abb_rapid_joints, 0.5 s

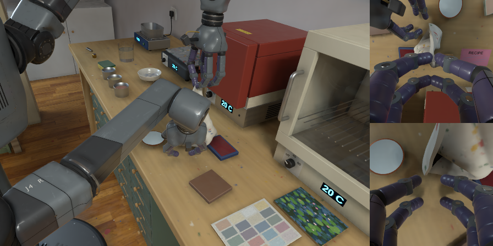R joints 78 11 -84 92 95 -66 55, 538 264 39, -17 50 -85, 93 37 3, 30, tips 22 -25 176, 22 25 176, -22 25 176, -22 -24 176. L joints -16 134 8 94 -45 79 144, 565 365 222, -4 -4 -100, -71 70 0, 0, tips 21 12 174, 22 -7 172, -22 -7 171, -22 6 171. Torso joints 579. Camera 694 -369 568, -20 81 -56, 96 27 5
T_ROB_R: MoveAbsJ [78.2,11.1,-84.3,92.2,94.9,-65.8,54.6], vmax, fine, tool0;
T_ROB_R: g_MoveTo 30.1;
T_ROB_R: Set_thumb [22.0,-24.6,176.1];
T_ROB_R: Set_index [22.1,24.7,176.1];
T_ROB_R: Set_middle [-22.1,24.5,176.3];
T_ROB_R: Set_ring [-22.1,-24.4,176.2];
T_ROB_L: MoveAbsJ [-16.0,134.3,7.9,94.4,-45.3,78.7,143.9], vmax, fine, tool0;
T_ROB_L: g_MoveTo 0.0;
T_ROB_L: Set_thumb [20.6,12.0,173.7];
T_ROB_L: Set_index [22.1,-6.9,171.8];
T_ROB_L: Set_middle [-22.1,-6.6,171.4];
T_ROB_L: Set_ring [-22.1,6.0,171.5];
Set_torso [579.4];

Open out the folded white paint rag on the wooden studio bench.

T_ROB_R: MoveAbsJ [77.9,6.8,-84.9,90.0,93.2,-65.0,56.9], vmax, fine, tool0;
T_ROB_R: g_MoveTo 29.8;
T_ROB_R: Set_thumb [22.0,-24.6,176.4];
T_ROB_R: Set_index [22.1,25.1,176.2];
T_ROB_R: Set_middle [-22.1,25.1,176.4];
T_ROB_R: Set_ring [-22.1,-25.1,176.3];
T_ROB_L: MoveAbsJ [-15.5,134.2,7.8,94.3,-45.3,79.1,143.7], vmax, fine, tool0;
T_ROB_L: Set_thumb [22.1,-11.5,161.1];
T_ROB_L: Set_index [22.1,23.4,153.3];
T_ROB_L: Set_middle [-22.1,22.4,154.2];
T_ROB_L: Set_ring [-22.1,-22.9,154.3];
